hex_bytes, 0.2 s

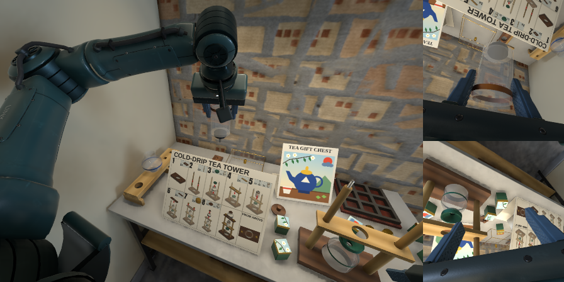R 337 422 110, -17 88 43, -93 0 -37, 98. L 26 177 404, 9 82 57, -99 0 16, 55. Base. Head 27 33. Camera 675, 0 55 84, 100 0 0

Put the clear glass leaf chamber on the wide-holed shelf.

8008008008008008001C5800800800800800800A308407387B2800800
